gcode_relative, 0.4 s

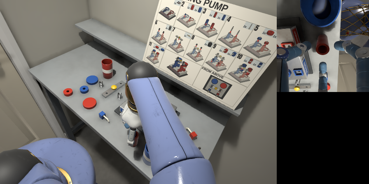R 354 -103 91, 0 0 -100, -75 66 0, 53, tips 0 -35 147, 30 17 146, -30 17 146. Base. Camera 105 -231 589, 61 32 -73, 54 -84 8

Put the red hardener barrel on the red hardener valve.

G91 G1 X0.0 Y0.0 Z-4.2
